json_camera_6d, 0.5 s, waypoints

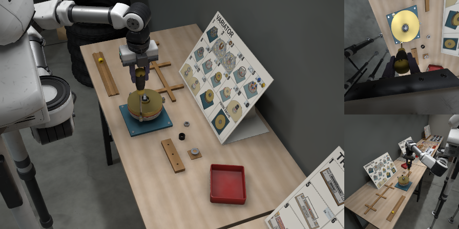R -103 -119 1350, -2 69 72, 95 -21 24, 31. Base. Camera 1982, 3 -70 -72
{"arm": {"position": [-0.103, -0.119, 1.350], "rotation": [-0.317, -0.687, 0.654, 0.948, -0.212, 0.237], "gripper": 0.031}, "base": [0.000, 0.000, 0.000]}

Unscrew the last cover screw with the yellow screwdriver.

{"arm": {"position": [-0.101, -0.113, 1.354], "rotation": [0.596, -0.567, 0.569, 0.802, 0.442, -0.401], "gripper": 0.000}, "base": [0.000, 0.000, 0.000]}
